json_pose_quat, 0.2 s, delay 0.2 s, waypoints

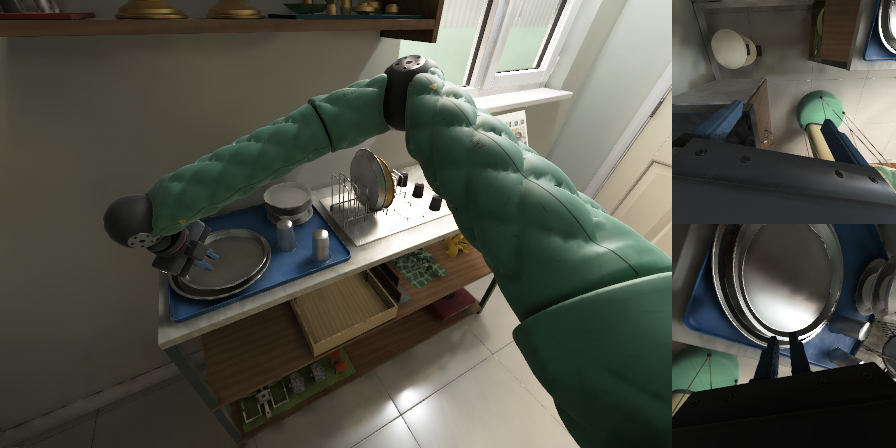R 634 182 115, 39 -23 -89, 76 -46 45, 15. L 444 530 309, 0 0 -100, 0 -100 0, 110. Base. Camera 145 -10 571, 77 -17 -62, -21 -98 1
{"right": {"position": [0.634, 0.182, 0.115], "rotation": [0.202, 0.847, 0.478, 0.114], "gripper": 0.015}, "left": {"position": [0.444, 0.530, 0.309], "rotation": [0.000, -1.000, 0.000, 0.001], "gripper": 0.110}, "base": [0.000, 0.000, 0.000]}

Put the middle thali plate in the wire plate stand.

{"right": {"position": [0.622, 0.219, 0.098], "rotation": [0.237, 0.822, 0.498, 0.142]}, "left": {"position": [0.444, 0.529, 0.310]}}
